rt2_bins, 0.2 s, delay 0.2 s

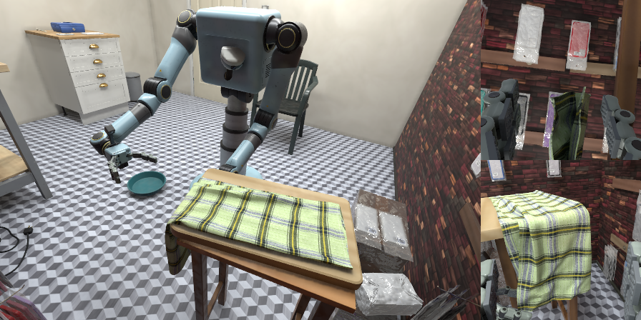R 624 3 744, 17 99 0, 99 -17 -1, 104. L 555 168 522, 88 -2 -48, -3 100 -9, 74. Camera 996 544 1174, -75 -38 -54, -49 87 7

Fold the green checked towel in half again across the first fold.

0 128 128 128 128 128 128 0 140 131 128 138 126 126 74
